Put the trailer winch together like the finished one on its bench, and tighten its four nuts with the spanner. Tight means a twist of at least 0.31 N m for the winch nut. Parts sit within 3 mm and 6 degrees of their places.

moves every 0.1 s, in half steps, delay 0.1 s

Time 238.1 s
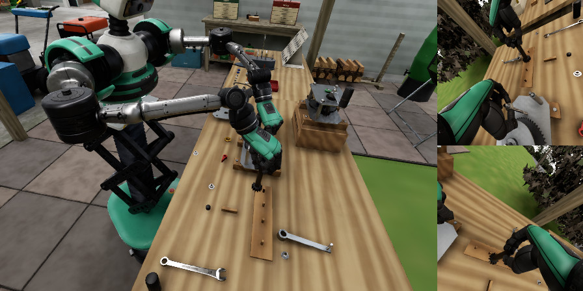C538 R530608358500600500594500465007t516535624i524557625m506558624r490543556l478541551e424564346 L540619404500600501459499591006t517468606i518439607m506455563r490457556l478458551e503562506

L498500500
hold
hold
Lt501498499i501504498
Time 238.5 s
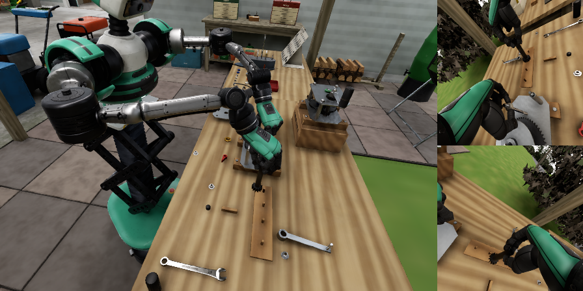C538 R530608358500600500594500465007t515535624i524557625m506558624r490543556l478541551e424564346 L540620404500600501459499591006t517468606i518439607m506455563r490457556l478458551e503562506

Lt500499500i500501500
Lt500501500i500499500
Lt500502500i500499500
L500498502t500502500i500498500
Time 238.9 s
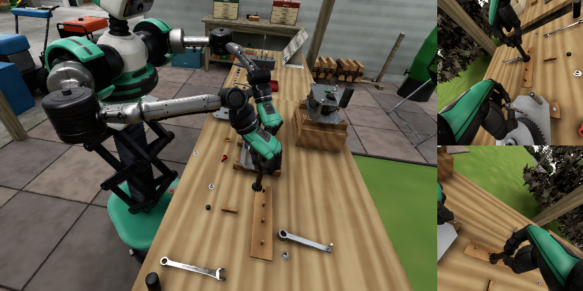C538 R530608358500600500594500465007t515535624i524557625m506558624r490543556l478541551e424564346 L540620404500600501459499591007t517469607i518438608m506455563r490457556l478458551e503562506

Lt500503500i500497500
Li499496500m500500502r500501501l500501501
Lt500502500m500501506r500501502
Lm500502507r500500505l501502505
